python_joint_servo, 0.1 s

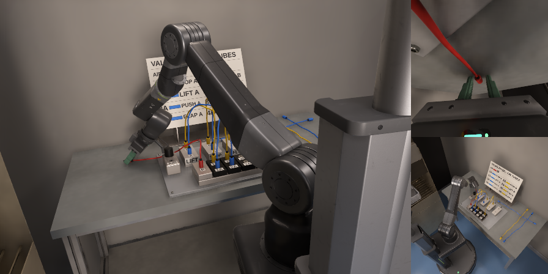R joints -34 60 62 49 31 108, 638 438 17, 24 63 -74, -93 36 0, 30. Torso joints 465. Base. Camera -451 244 523, 92 -9 -38, -13 -99 -7
arm.servo_j([-0.587, 1.040, 1.082, 0.850, 0.547, 1.888])
arm.gripper.move(0.030)
torso.move(0.465)
base.move(0.000, 0.000, 0.000)

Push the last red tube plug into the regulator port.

arm.servo_j([-0.585, 1.040, 1.079, 0.848, 0.555, 1.884])
arm.gripper.move(0.000)
